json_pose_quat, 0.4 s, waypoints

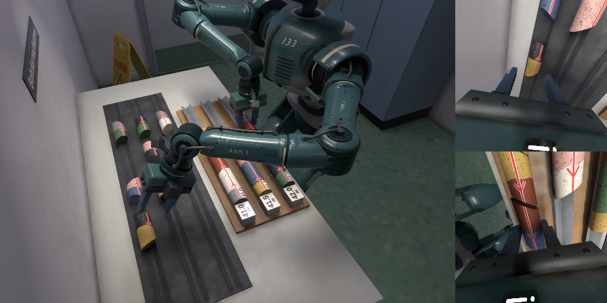R 249 62 64, 1 0 -100, 100 0 1, 41. L 621 322 115, 49 -1 -87, -87 -1 -49, 56. Base. Camera 626 800 732, -27 -66 -70, -92 39 -1
{"right": {"position": [0.249, 0.062, 0.064], "rotation": [0.000, 0.705, 0.709, 0.004], "gripper": 0.041}, "left": {"position": [0.621, 0.322, 0.115], "rotation": [0.176, -0.685, 0.683, -0.181], "gripper": 0.056}, "base": [0.000, 0.000, 0.000]}

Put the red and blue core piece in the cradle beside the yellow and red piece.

{"right": {"position": [0.249, 0.064, 0.053], "rotation": [-0.002, 0.708, 0.706, 0.003], "gripper": 0.031}, "left": {"position": [0.620, 0.322, 0.115]}}
